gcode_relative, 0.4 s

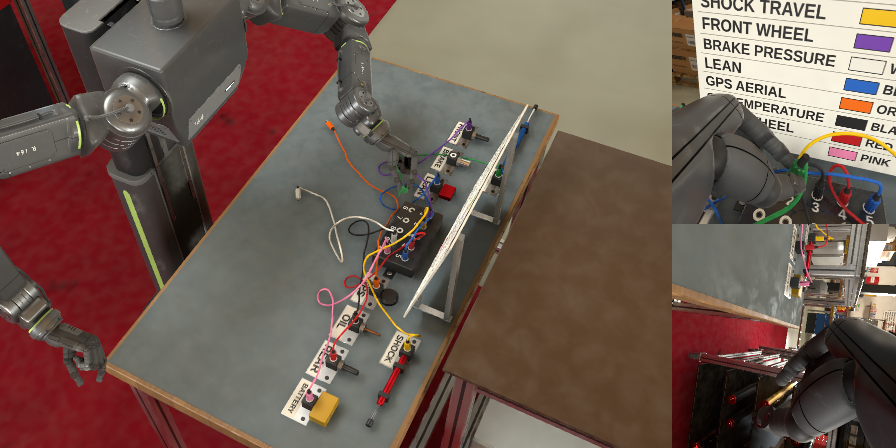R 156 -554 123, 44 -55 -71, 78 62 0, 12, tips 13 22 105, 13 57 105, 6 36 62, -8 34 56, -18 33 50. L 504 128 155, 35 -57 -74, -85 -53 0, 1, tips 12 -30 105, 13 -49 106, 5 -37 57, -8 -35 50, -18 -34 46. Base. Camera 900 -897 1381, -31 55 -78, 89 46 -3

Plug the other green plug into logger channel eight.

T1 G91 G1 X0.1 Y-0.3 Z-0.2 A0.0 B0.0 C0.0 S12.5
T2 G91 G1 X8.5 Y-23.3 Z-28.9 A-2.4 B-1.2 C15.6 S0.0
T2 M100 (thumb) 0.9 -2.1 0.0
T2 M100 (index) 1.0 1.9 -1.0
